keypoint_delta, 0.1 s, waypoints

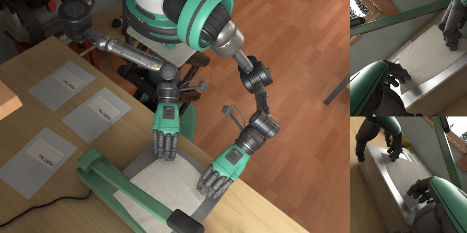R 53 769 397, 0 96 -29, 0 -29 -96, 73, tips 15 4 124, 21 92 125, 4 94 125, -12 90 122, -27 89 109. L 168 769 291, -22 95 -23, 68 32 67, 69, tips 15 -5 124, 21 -89 126, 4 -90 125, -12 -89 122, -27 -89 109. Camera 839, 7 83 55, 100 -9 0

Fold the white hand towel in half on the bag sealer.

R502503498501494485500507520t500516499i500488500m501493500r500494500l500496500 L500504498499498500505503505t500496500i500501500m500503501r500503500l499501500
